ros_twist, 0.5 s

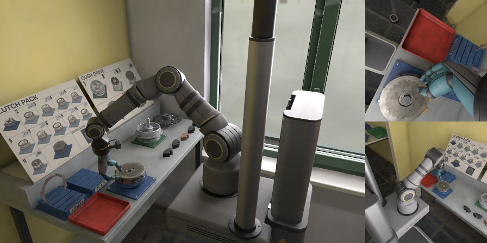R 466 42 86, -27 -64 -72, 28 67 -69, 16, tips 13 26 104, 20 53 105, 5 55 106. Base. Camera -181 780 744, 40 -81 -42, -90 -43 -2

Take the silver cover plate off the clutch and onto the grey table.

twist: {linear: {x: -0.002, y: -0.002, z: 0.012}, angular: {x: 0.00, y: 0.00, z: 0.00}}
gripper: {position: 0.015}
thumb: {thumb_x: 0.000, thumb_y: 0.000, thumb_z: 0.000}
index: {index_x: 0.000, index_y: 0.000, index_z: 0.000}
middle: {middle_x: 0.000, middle_y: -0.002, middle_z: 0.002}
cmd_vel: {linear: {x: 0.000, y: 0.000}, angular: {z: 0.000}}
